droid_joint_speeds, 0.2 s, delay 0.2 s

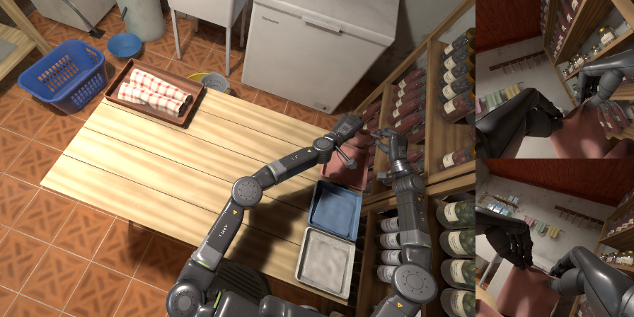R joints 116 17 -126 36 45 20 87, 860 -128 133, 60 50 -62, 62 20 76, 0, tips 15 37 126, 21 53 126, 3 52 127, -12 47 122, -27 49 109. L joints 106 1 -89 38 26 -16 75, 852 -51 135, 67 -38 -63, -65 11 -75, 0, tips 17 -38 126, 24 -51 126, 3 -52 126, -13 -47 122, -28 -49 110. Torso joints 149. Base. Camera 209 215 858, 38 10 -92, 46 -88 9

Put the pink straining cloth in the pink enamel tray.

[0.16, 0.21, -0.08, 0.50, -0.03, -0.18, 0.06, 1.00, -0.002, 0.001, 0.000, 0.000, 0.000, 0.000, 0.000, 0.000, 0.000, 0.000, 0.000, 0.000, 0.000, 0.000, 0.000, -0.05, 0.19, 0.06, 0.53, -0.01, -0.42, 0.09, 1.00, 0.000, 0.000, 0.000, 0.000, 0.000, 0.000, 0.000, 0.000, 0.000, 0.000, 0.000, 0.000, 0.000, 0.000, 0.000, 0.000, 0.000, 0.000, 0.00]
